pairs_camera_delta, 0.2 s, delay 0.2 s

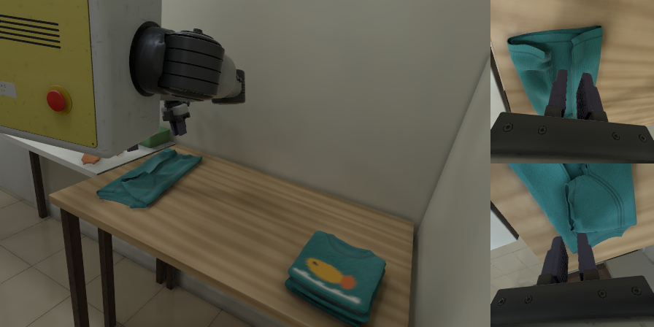R -373 -55 1039, 0 96 28, 84 15 -52, 16. L -257 -125 1261, 16 92 35, 86 4 -50, 16. Base. Camera 533, 12 -91 -40

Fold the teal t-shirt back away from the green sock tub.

R: position x=+29 y=-4 z=+19 rotation rx=+1.2 ry=-8.5 rz=-2.3 grip=+18 | L: position x=-13 y=-4 z=+5 rotation rx=+0.7 ry=+5.7 rz=+3.9 grip=+18 | base forward=+0 left=+0 turn_left=+0.0
